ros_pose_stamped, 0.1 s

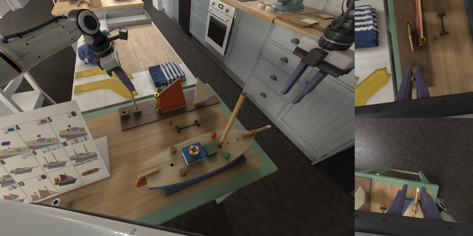R 573 -304 239, 1 1 -100, -85 -52 -1, 36. L 600 288 173, 14 -23 -96, -86 -51 0, 9. Base. Head 9 51. Camera 145 12 570, 62 10 -77, 16 -99 0
right_pose: {position: {x: 0.5727, y: -0.3036, z: 0.2385}, orientation: {x: -0.872, y: 0.490, z: -0.001, w: 0.005}}
right_gripper: {position: 0.0358}
left_pose: {position: {x: 0.6002, y: 0.2879, z: 0.1727}, orientation: {x: 0.862, y: -0.489, z: 0.118, w: 0.067}}
left_gripper: {position: 0.0089}
base: {forward: 0.0000, left: 0.0000, turn_left: 0.000}
head: {pan: 0.164, tilt: 0.885}

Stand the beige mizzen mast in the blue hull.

left_pose: {position: {x: 0.6001, y: 0.2879, z: 0.1827}, orientation: {x: 0.861, y: -0.489, z: 0.119, w: 0.068}}
left_gripper: {position: 0.0068}
